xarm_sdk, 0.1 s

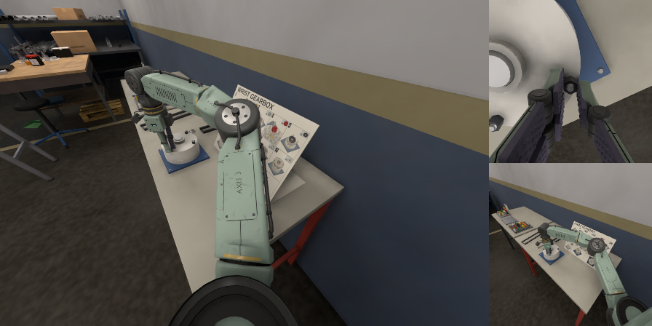R 808 215 96, 0 0 -100, -100 8 0, 12. Base. Head -8 42. Camera 239 -11 489, 73 -10 -67, -14 -99 0
arm.set_servo_cartesian([807.9, 215.0, 96.0, 180.0, 0.1, -94.6])
arm.set_gripper_position(87)
base.move(0.0, 0.0, 0.0)
head.move(-8.0, 42.1)

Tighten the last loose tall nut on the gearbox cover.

arm.set_servo_cartesian([809.5, 213.6, 96.0, 180.0, 0.1, -113.6])
arm.set_gripper_position(0)
base.move(0.1, 0.0, 0.0)
